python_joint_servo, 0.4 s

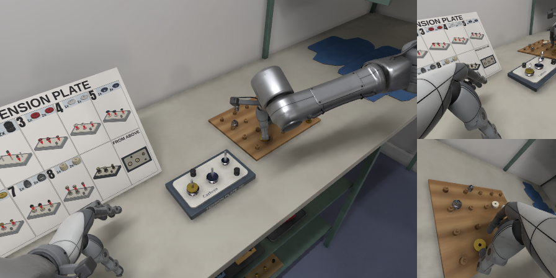R joints 53 73 -65 128 50 -101 119, 559 -374 40, -11 1 -99, 58 -81 -7, 21, tips 15 25 122, 17 76 124, 7 47 80, -11 44 71. L joints 62 75 -72 117 -106 26 -134, 532 127 78, -6 -45 -89, -91 40 -15, 104, tips 9 10 133, 25 -112 135, 6 -113 135, -11 -113 131. Torso joints 678. Base. Camera 189 160 601, 56 -47 -68, -67 -74 -4
right.servo_j([0.916, 1.269, -1.129, 2.227, 0.878, -1.769, 2.070])
right.gripper.move(0.021)
right.move_thumb(0.015, 0.025, 0.122)
right.move_index(0.017, 0.076, 0.124)
right.move_middle(0.007, 0.047, 0.080)
right.move_ring(-0.011, 0.044, 0.071)
left.servo_j([1.088, 1.307, -1.249, 2.045, -1.847, 0.458, -2.337])
left.gripper.move(0.104)
left.move_thumb(0.009, 0.010, 0.133)
left.move_index(0.025, -0.112, 0.135)
left.move_middle(0.006, -0.113, 0.135)
left.move_ring(-0.011, -0.113, 0.131)
torso.move(0.678)
base.move(0.000, 0.000, 0.000)

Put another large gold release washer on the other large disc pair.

right.servo_j([0.909, 1.253, -1.201, 2.252, 0.760, -1.776, 2.105])
right.gripper.move(0.020)
right.move_thumb(0.016, 0.025, 0.122)
right.move_index(0.017, 0.076, 0.123)
left.servo_j([1.089, 1.308, -1.249, 2.046, -1.845, 0.459, -2.337])
